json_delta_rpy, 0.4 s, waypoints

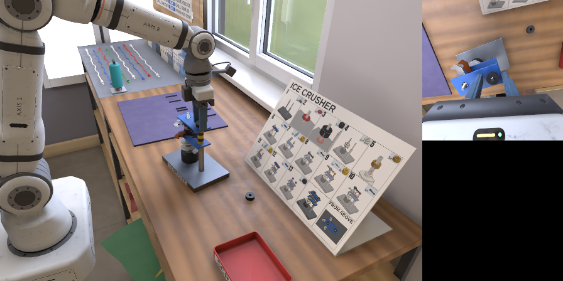R 515 63 192, 1 0 -100, -1 -100 0, 41. Camera 266 -694 643, 29 79 -54, 94 -35 0

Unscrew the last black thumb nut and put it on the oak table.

{"arm": {"position": {"x": 0.1, "y": 0.0, "z": -0.1}, "grip": 0.01}}
